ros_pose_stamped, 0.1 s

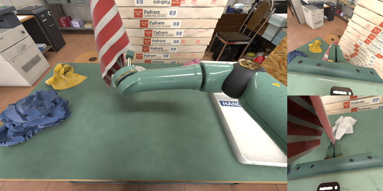R 601 78 950, 80 17 -57, 20 -98 0, 2. L 598 107 1370, 75 51 -42, 56 -83 0, 2. Base. Head 0 48. Camera 177 0 1295, 67 0 -74, 0 -100 0
right_pose: {position: {x: 0.6013, y: 0.0779, z: 0.9504}, orientation: {x: -0.883, y: -0.089, z: -0.459, w: 0.048}}
right_gripper: {position: 0.0022}
left_pose: {position: {x: 0.5980, y: 0.1074, z: 1.3695}, orientation: {x: -0.805, y: -0.249, z: -0.514, w: 0.159}}
left_gripper: {position: 0.0024}
base: {forward: 0.0000, left: 0.0000, turn_left: 0.000}
head: {pan: 0.001, tilt: 0.836}

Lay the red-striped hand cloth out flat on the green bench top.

right_pose: {position: {x: 0.6019, y: 0.0789, z: 0.9576}, orientation: {x: -0.881, y: -0.089, z: -0.462, w: 0.048}}
right_gripper: {position: 0.0050}
left_pose: {position: {x: 0.5984, y: 0.1074, z: 1.3682}, orientation: {x: -0.805, y: -0.250, z: -0.514, w: 0.159}}
left_gripper: {position: 0.0012}
base: {forward: 0.0002, left: -0.0001, turn_left: 0.000}
head: {pan: 0.000, tilt: 0.836}
